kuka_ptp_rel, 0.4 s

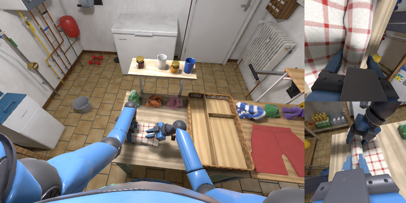R joints -18 0 90 49 -76 -78, 416 64 124, 0 77 -64, 100 0 1, 23. L joints -3 22 52 2 -108 -86, 422 187 38, -55 0 -84, -84 0 55, 77. Torso joints 802. Base. Head 6 54. Camera 98 6 919, 58 6 -81, 10 -99 0

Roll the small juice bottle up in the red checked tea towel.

R: PTP_REL {A1 -0.01, A2 -0.13, A3 0.26, A4 -0.02, A5 -0.04, A6 0.07}
L: PTP_REL {A1 -0.04, A2 -0.30, A3 0.78, A4 0.02, A5 -0.43, A6 0.06}
L: GRIP(78.4)
